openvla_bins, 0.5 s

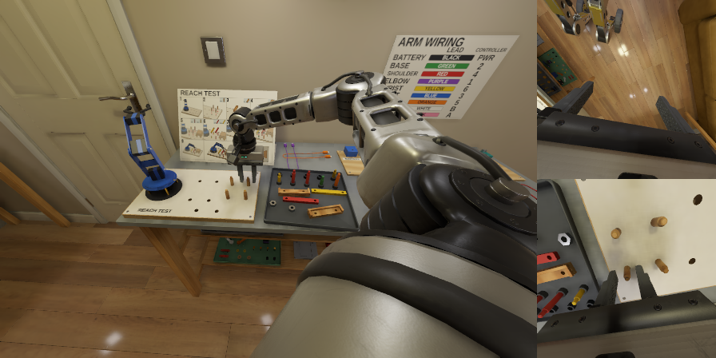R -72 -1 629, 0 77 64, -100 -4 5, 32. L -364 213 -81, 0 77 64, -67 48 -57, 110. Base. Head -48 40. Camera 455, 0 -77 -64

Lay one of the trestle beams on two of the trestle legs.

159 102 88 129 178 169 84 128 128 128 128 128 128 255 128 128 128 128 128
